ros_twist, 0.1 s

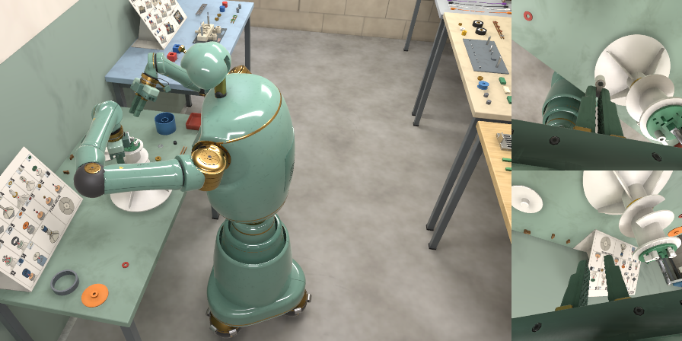R 496 -144 1009, 37 53 -76, -82 57 0, 20. L 433 133 995, 0 0 -100, 47 -88 0, 5. Base. Camera -220 1119 1992, 13 -72 -69, -98 -19 0

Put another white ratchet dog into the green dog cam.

right_twist: {linear: {x: 0.000, y: 0.000, z: 0.000}, angular: {x: 0.00, y: 0.00, z: 0.00}}
right_gripper: {position: 0.020}
left_twist: {linear: {x: 0.038, y: -0.068, z: 0.076}, angular: {x: -0.01, y: 0.01, z: -0.64}}
left_gripper: {position: 0.005}
cmd_vel: {linear: {x: 0.000, y: 0.000}, angular: {z: 0.00}}
